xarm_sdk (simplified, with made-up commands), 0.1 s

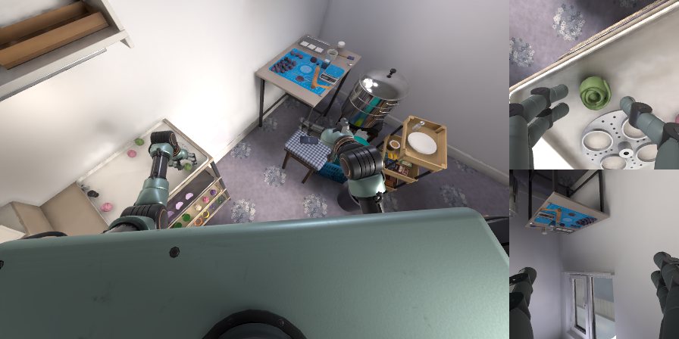R 500 -269 1199, 91 0 -42, 0 100 0, 126, tips 0 -75 146, 12 74 147, -12 74 147. L 537 316 894, 8 2 -100, -26 97 0, 57, tips 0 38 145, 12 -36 146, -12 -36 146. Base. Camera 115 -4 1658, 43 -3 -90, -7 -100 0
right.set_servo_cartesian([500.2, -269.2, 1198.8, -179.8, 64.9, -179.7])
right.set_gripper_position(850)
right.move_thumb(0.0, -74.9, 145.6)
right.move_index(11.5, 73.7, 146.7)
right.move_middle(-11.5, 73.7, 146.7)
left.set_servo_cartesian([536.7, 316.2, 893.7, 179.9, 4.8, -164.8])
left.set_gripper_position(385)
left.move_thumb(0.0, 37.9, 145.4)
left.move_index(11.5, -36.4, 146.2)
left.move_middle(-11.5, -36.3, 146.4)
base.move(0.0, 0.0, 0.0)

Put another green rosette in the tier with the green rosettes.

right.set_servo_cartesian([500.1, -269.5, 1198.8, -180.0, 64.9, -179.9])
right.move_index(11.5, 73.6, 146.8)
right.move_middle(-11.5, 73.6, 146.8)
left.set_servo_cartesian([536.4, 315.0, 876.6, 179.9, 5.0, -164.9])
left.set_gripper_position(390)
left.move_thumb(0.0, 38.0, 145.4)
left.move_index(11.5, -36.8, 146.3)
left.move_middle(-11.5, -36.7, 146.4)
base.move(0.0, -0.1, 0.0)
